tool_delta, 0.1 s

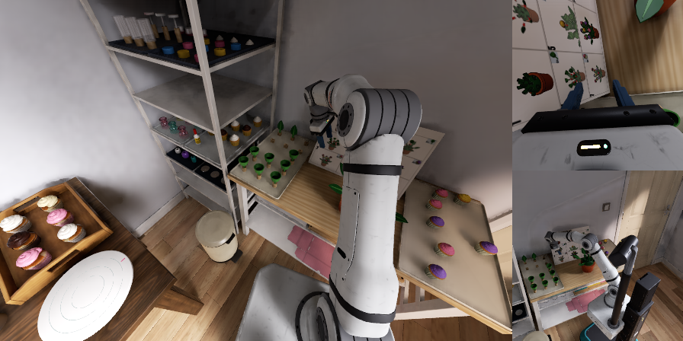R 309 465 611, 42 91 -2, -61 27 -74, 56. Base. Camera 641, 0 74 68, 100 0 0

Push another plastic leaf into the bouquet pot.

R463497493514499473500 B500500500
